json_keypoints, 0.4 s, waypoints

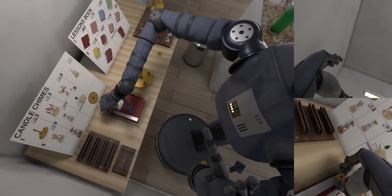R 555 -220 52, 0 0 -100, 99 16 0, 14, tips 15 30 124, 24 58 125, 6 60 125, -10 40 60, -21 40 55. L 319 83 620, 16 -70 70, -3 -71 -70, 96, tips 15 12 123, 21 -106 124, 4 -106 125, -13 -107 122, -28 -104 102. Camera 462 65 898, -12 -35 -93, -98 20 6
{"right": {"points": [554.9, -219.9, 172.2, 538.6, -222.3, 52.1, 572.0, -216.8, 52.2], "thumb": [15.3, 30.2, 123.8], "index": [23.8, 57.6, 124.9], "middle": [6.2, 60.5, 124.6], "ring": [-9.7, 40.1, 59.8], "little": [-21.1, 39.8, 54.6]}, "left": {"points": [299.3, 166.1, 536.0, 317.1, 41.3, 579.1, 320.8, 123.8, 660.5], "thumb": [15.1, 12.0, 123.1], "index": [21.1, -105.6, 124.2], "middle": [4.0, -106.2, 125.3], "ring": [-12.6, -106.9, 121.5], "little": [-28.1, -104.4, 102.2]}}

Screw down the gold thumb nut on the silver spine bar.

{"right": {"points": [555.6, -219.4, 171.0, 545.0, -219.4, 51.0, 565.4, -220.2, 51.0], "thumb": [16.3, 47.4, 117.8], "index": [22.1, 49.0, 121.9], "middle": [6.2, 52.5, 120.7], "ring": [-9.8, 41.2, 57.3], "little": [-21.4, 41.1, 51.1]}, "left": {"points": [299.3, 165.8, 536.0, 317.1, 40.9, 579.1, 320.8, 123.4, 660.5]}}
